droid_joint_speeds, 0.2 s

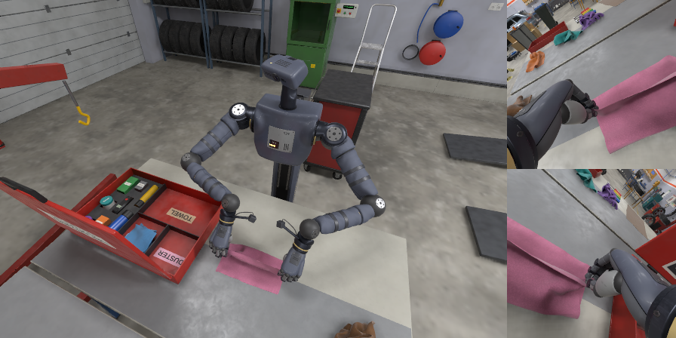R joints 64 27 -80 96 31 -76 71, 590 -65 58, 1 1 -100, 100 0 1, 0, tips 15 44 122, 21 55 124, 4 54 125, -12 51 121, -28 54 109. L joints 45 45 -56 103 39 -62 55, 583 177 58, 1 -21 -98, -100 1 -2, 0, tips 13 -44 125, 21 -52 126, 4 -49 126, -13 -47 122, -28 -49 109. Torso joints 709. Base. Camera 1011 229 982, -69 -28 -67, -38 92 1

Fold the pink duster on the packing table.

[0.02, -0.15, 0.02, -0.41, 0.15, 0.13, -0.22, 1.00, 0.000, 0.000, 0.000, 0.000, 0.000, 0.000, 0.000, 0.000, 0.000, 0.000, 0.000, 0.000, 0.000, 0.000, 0.000, 0.10, -0.18, -0.02, -0.39, 0.20, 0.04, -0.22, 1.00, 0.000, 0.000, 0.000, 0.000, 0.000, 0.000, 0.000, 0.000, 0.000, 0.000, 0.000, 0.000, 0.000, 0.000, 0.000, 0.000, 0.000, 0.000, 0.00]
